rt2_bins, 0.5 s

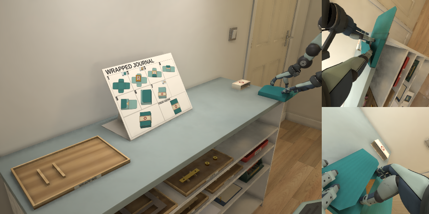R 526 -74 893, 1 0 -100, 100 4 1, 74, tips 13 -2 105, 18 85 105, 3 84 105, -11 85 102. L 384 6 886, 4 27 -96, -99 13 0, 25, tips 47 -87 62, 23 -121 81, 4 -129 86, -15 -122 81. Base. Camera -64 1372 1397, 68 -61 -40, -67 -75 0

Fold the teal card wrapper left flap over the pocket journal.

0 128 128 128 128 128 128 21 129 128 128 128 128 128 128 128 128 128 128 128 128 129 128 128 128 128 178 128 128 128 126 128 128 128 128 128 128 128 128 128 128 128
